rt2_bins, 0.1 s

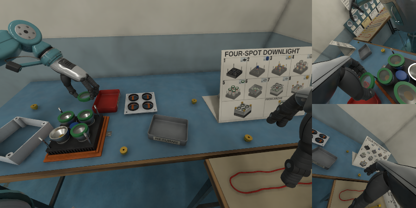R 399 -93 250, 0 0 -100, 100 0 0, 96, tips 15 -12 123, 21 106 124, 4 106 125. L 418 456 143, 1 0 -100, -39 92 0, 47, tips 15 -16 124, 21 -78 125, 4 -78 126. Base. Camera 201 39 439, 67 35 -66, 46 -89 0

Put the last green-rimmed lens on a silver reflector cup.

0 128 128 128 128 128 128 0 128 128 128 128 128 128 128 128 128 115 128 129 128 128 113 168 128 128 128 128 128 128 128 128 128 128 128 128
